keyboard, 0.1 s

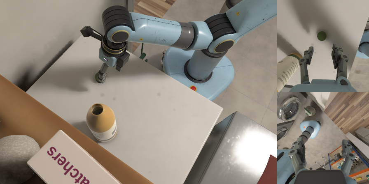R 135 309 995, 0 100 0, -20 0 98, 104. L -64 644 342, -16 99 -4, 57 13 81, 58. Camera 711, 5 92 39, 100 -5 0

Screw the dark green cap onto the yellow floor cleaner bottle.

L> a10 f5 w2 i1 l2
